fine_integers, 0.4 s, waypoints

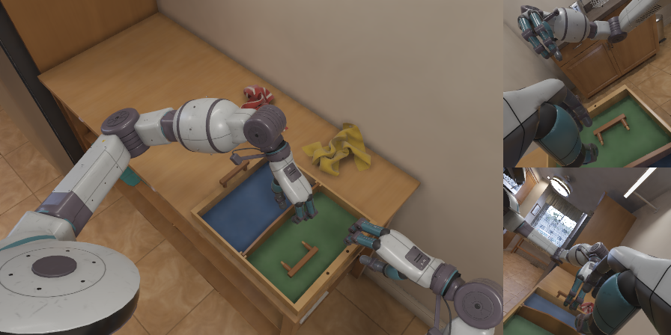R 663 -261 273, 1 64 -77, 0 77 64, 40, tips 21 28 153, 30 88 155, 6 88 155. L 678 -50 175, -1 -2 -100, 2 100 -2, 31, tips 21 -33 153, 30 -84 154, 6 -85 154. Base. Camera 227 -364 1114, 41 42 -81, 70 -71 -1
66275,-26121,27327,46,29482,10698,4025,2102,2767,15301,2960,8818,15479,596,8847,15471,67826,-4969,17486,-390,-31360,348,3139,2139,-3277,15273,2975,-8378,15400,573,-8533,15430,0,0,0

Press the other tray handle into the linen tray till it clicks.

66258,-26104,27371,47,29472,10714,4039,2120,2789,15291,2973,8823,15479,598,8853,15467,67740,-11364,12151,-375,-31410,429,3388,2088,-3029,15290,2975,-8530,15424,569,-8566,15434,-3,6,1
